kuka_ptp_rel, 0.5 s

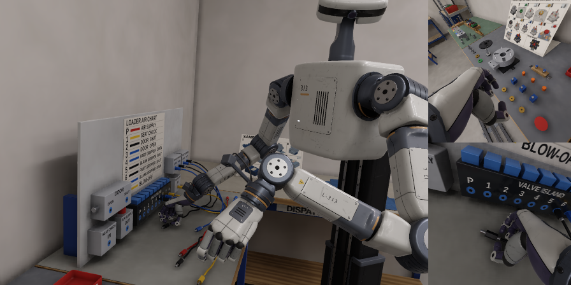R joints -22 43 -6 90 1 -32 91, 402 -475 4, 28 22 -93, 62 -78 0, 11, tips 17 28 107, 18 65 108, 6 43 74, -10 40 66, -21 39 59. L joints 14 32 -28 120 6 -84 79, 524 197 228, 20 -29 -93, -82 -57 0, 18, tips 17 -24 106, 17 -70 107, 6 -44 74, -10 -40 66, -22 -39 60. Torso joints 937. Base. Camera 804 788 574, -41 -90 -16, -91 41 7

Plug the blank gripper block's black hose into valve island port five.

R: PTP_REL {A1 0.94, A2 -0.76, A3 -0.46, A4 -1.85, A5 -0.37, A6 1.07, A7 -0.34}
R: GRIP(0.0)
R: SET_thumb({thumb_x 0.7, thumb_y 9.2, thumb_z -4.0})
R: SET_index({index_x 1.4, index_y -9.1, index_z -4.6})
R: SET_middle({middle_x 0.5, middle_y 0.5, middle_z -2.7})
R: SET_ring({ring_x 0.1, ring_y -0.1, ring_z -2.5})
R: SET_little({little_x 0.1, little_y -0.4, little_z -1.7})
L: PTP_REL {A1 0.12, A2 -0.11, A3 -0.09, A4 -0.09, A5 -0.06, A6 -0.08, A7 -0.02}
L: GRIP(18.6)
